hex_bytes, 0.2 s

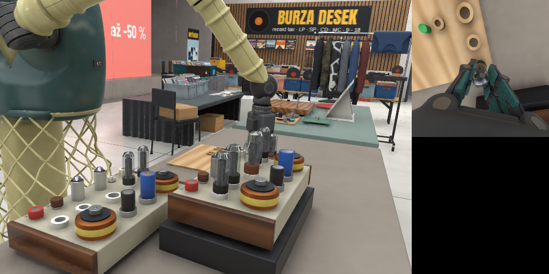R 189 325 1044, 0 100 0, 55 0 -83, 26. Base. Camera 409, 1 25 97, 100 -4 0

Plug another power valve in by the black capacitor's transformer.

800805774800800800FFF800800800
